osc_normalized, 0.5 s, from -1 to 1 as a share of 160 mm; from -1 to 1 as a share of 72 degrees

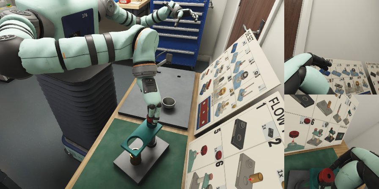R 612 -261 150, -1 0 -100, 61 -79 -1, 16, tips 13 19 105, 12 59 106, 6 37 53. L 520 301 250, 25 -89 -39, -90 -7 -42, 81, tips 13 10 103, 18 -89 104, 3 -89 105. Camera 741 -554 492, -37 68 -63, 88 47 -1

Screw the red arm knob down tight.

[-0.003, 0.003, 0.000, 0.005, 0.000, 0.820, 0.41, -0.002, -0.033, 0.002, -0.003, 0.035, 0.002, 0.000, -0.003, 0.031, -0.003, -0.005, 0.003, 0.000, 0.000, 0.000, -1.00, 0.000, 0.000, 0.000, 0.000, 0.000, 0.000, 0.000, 0.000, 0.000]
